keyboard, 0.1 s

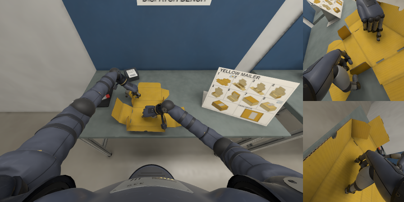R -18 632 358, 0 96 28, -100 -1 3, 58, tips 9 -4 124, 11 94 126, 6 45 63, -10 43 56, -22 42 51. L -142 593 503, -7 99 -8, -100 -7 4, 20, tips 16 -22 106, 17 -72 108, 6 -43 74, -10 -41 66, -21 -39 59. Base. Head 0 52. Camera 646, 0 78 62, 100 0 0

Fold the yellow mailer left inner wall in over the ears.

R> x15 L> f1 w1 x1
